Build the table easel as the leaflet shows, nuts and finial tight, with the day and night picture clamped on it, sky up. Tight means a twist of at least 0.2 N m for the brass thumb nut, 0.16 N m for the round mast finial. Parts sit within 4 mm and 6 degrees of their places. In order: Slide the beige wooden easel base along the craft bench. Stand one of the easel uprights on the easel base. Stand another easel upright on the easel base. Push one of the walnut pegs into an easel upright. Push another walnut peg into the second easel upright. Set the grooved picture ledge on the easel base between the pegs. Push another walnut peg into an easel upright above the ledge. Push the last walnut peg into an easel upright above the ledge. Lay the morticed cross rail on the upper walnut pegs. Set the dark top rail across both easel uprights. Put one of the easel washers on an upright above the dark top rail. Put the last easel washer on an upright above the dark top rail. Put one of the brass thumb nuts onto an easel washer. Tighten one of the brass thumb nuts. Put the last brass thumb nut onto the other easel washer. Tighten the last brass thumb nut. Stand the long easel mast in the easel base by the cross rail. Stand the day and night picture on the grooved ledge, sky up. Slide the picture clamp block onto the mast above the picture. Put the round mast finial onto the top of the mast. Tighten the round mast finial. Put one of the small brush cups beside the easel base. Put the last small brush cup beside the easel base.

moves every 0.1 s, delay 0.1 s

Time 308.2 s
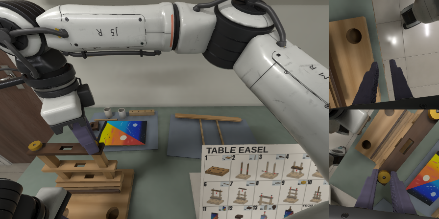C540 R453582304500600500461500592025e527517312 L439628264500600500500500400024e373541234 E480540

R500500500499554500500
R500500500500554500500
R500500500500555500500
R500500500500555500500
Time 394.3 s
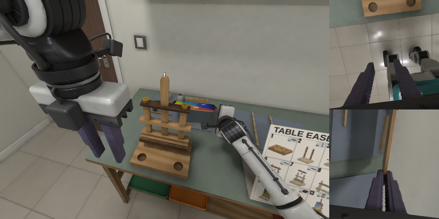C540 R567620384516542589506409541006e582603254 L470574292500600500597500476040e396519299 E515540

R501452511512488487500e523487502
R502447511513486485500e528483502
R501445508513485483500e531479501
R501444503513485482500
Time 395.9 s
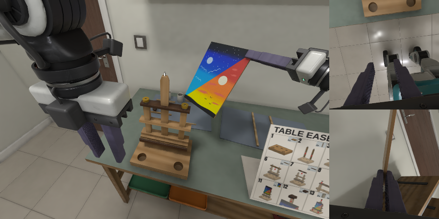C540 R568540363445505583425454453006e629533237 L470573292500600500597500476040e396518299 E515540

R495468463506483480500e497467480
R491472460506480479500e495472485
R485480459504478479500e494477492
R478490458502476479500
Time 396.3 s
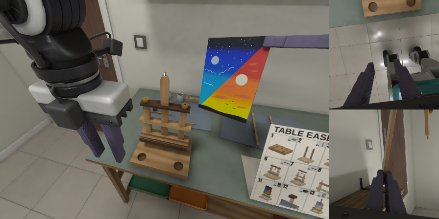C540 R565528346427519566432481430006e627518228 L470573292500600500597500476040e396519299 E515540

R472501459500475480500
R467512462498475482500
R463520465497476484500
R459526470498478489500
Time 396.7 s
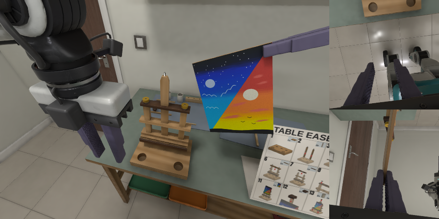C540 R552530328417543535459496409006e623510230 L470574292500600500597500476040e396519299 E515540

R456530475499482495500
R454533484502487504500
R453534493504493512500
R455533503506499520500
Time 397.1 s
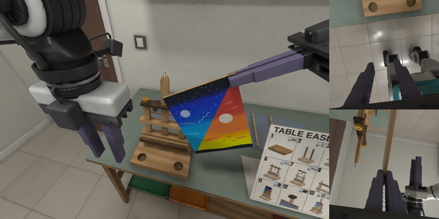C540 R533544319412545515482499402006e621511238 L470574292500600500597500476040e396519299 E515540

R458531511507504526500e508551520
R467531518506506525500
R475530523505506521500
R487524525503504514500
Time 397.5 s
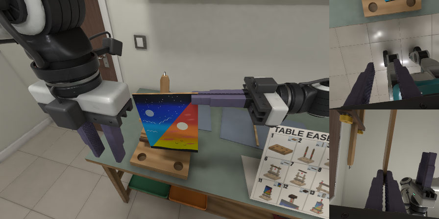C540 R516557324403510522478501402006e624532247 L470573292500600500597500476040e396518299 E515540

R498517525501503507500
R502509517
hold
R501500501
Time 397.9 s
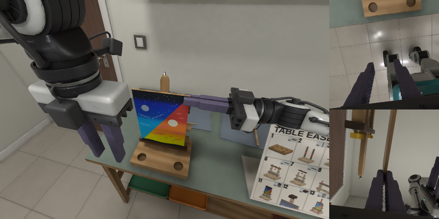C540 R514564332403500525475501403006e620546254 L470573292500600500597500476040e396518299 E515540

hold
hold
hold
R502501508499500502500
R503503516
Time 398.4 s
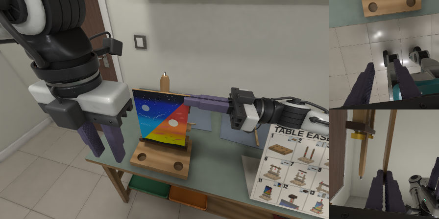C540 R514563332403500525475501403006e620546254 L470573292500600500597500476040e396518299 E515540

R503505518499500502500
R504506515499500502500
R503509509499501502500
R501511504
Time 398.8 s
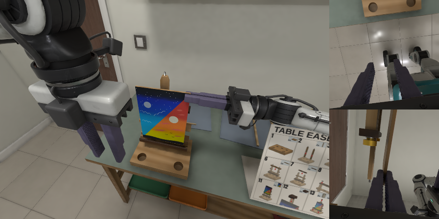C540 R516566339403498525475498403006e617548259 L470573292500600500597500476040e396518299 E515540

R500507501
hold
hold
R500500500
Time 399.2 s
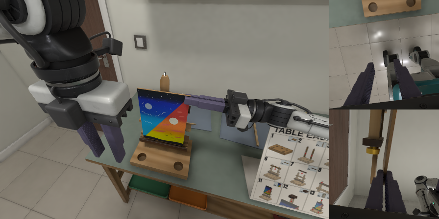C540 R516569340403498526474498403006e616550259 L470573292500600500597500476040e396518299 E515540

R500502500
R500504500
R500505500
R500505500
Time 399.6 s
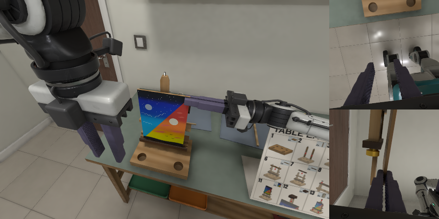C540 R516570340403498526474498403006e616551259 L470573292500600500597500476040e396518299 E515540

R500505501
R500505502499499501500
R501504502
R501504502
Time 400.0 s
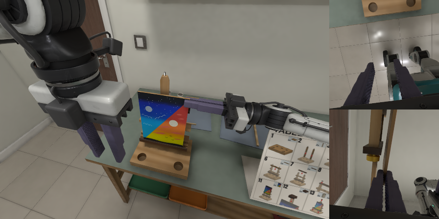C540 R516572341403497525475497403006e615552260 L470573292500600500597500476040e396518299 E515540

R500504502
R499500500
R500500499
hold
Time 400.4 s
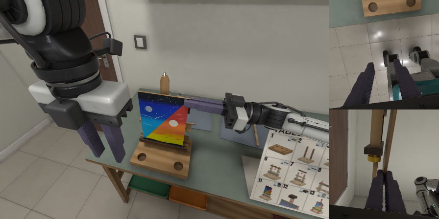C540 R516572341403497525475496403006e615552260 L470573292500600500597500476040e396518299 E515540

hold
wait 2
R501500503499500500500
R501500505498500500500
hold
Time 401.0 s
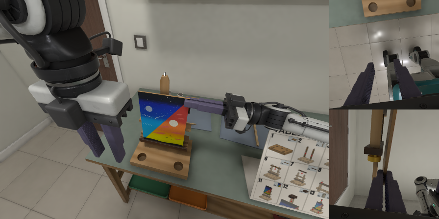C540 R516572341403497525475496403006e615553261 L470573292500600500597500476040e396518299 E515540

hold
hold
R501500500500501500514
R501500501500500500508
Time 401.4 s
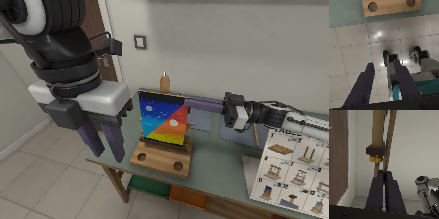C540 R516572342403497525475495403006e614552261 L470573292500600500597500476040e396518299 E515540

hold
hold
R499500499
hold
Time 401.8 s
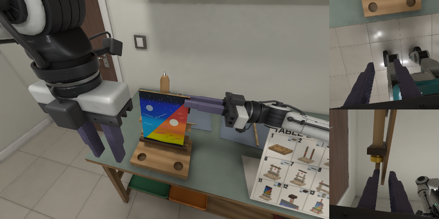C540 R517572342403497525475495403020e614552261 L470573292500600500597500476040e396518299 E515540

R500500500
R500500500500501500504
R500500500
hold
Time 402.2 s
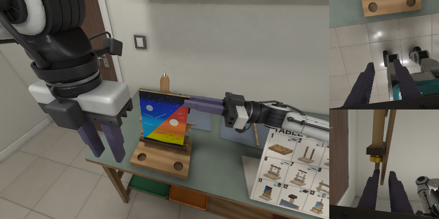C540 R516572342403497525475495403015e615552261 L470573292500600500597500476040e396518299 E515540

hold
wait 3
R512500497
R524501493500500499500
R532502489499500498500
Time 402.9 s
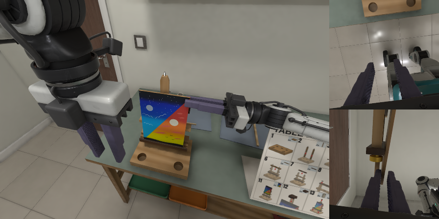C540 R518572341403497526474495403014e616552260 L470573292500600500597500476040e396518299 E515540

R534502483498499495500
R531502470496499486500
R527502456494500477500
R525502449493500472500
